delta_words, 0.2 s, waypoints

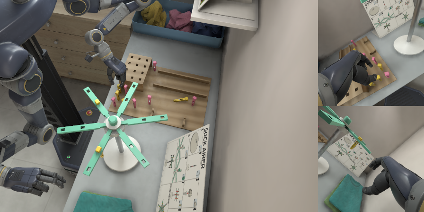R -331 844 188, 56 81 -17, 82 -57 0, 70, tips 15 4 125, 24 89 126, 6 89 125, -10 40 66, -21 39 60. L -175 953 690, -9 96 -25, -94 0 33, 14, tips 15 -27 124, 15 -68 126, 6 -44 74, -10 -40 66, -21 -39 60. Base. Camera 1893, 3 86 51, 100 -3 0

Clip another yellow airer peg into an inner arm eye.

R right 0 open 1t500500500i500500500m500500500r500500500l500500500 L left 6 down 33 away 3 tipaway 0 open 1t500500500i500500500m499500499r500500500l500500500 B500500500
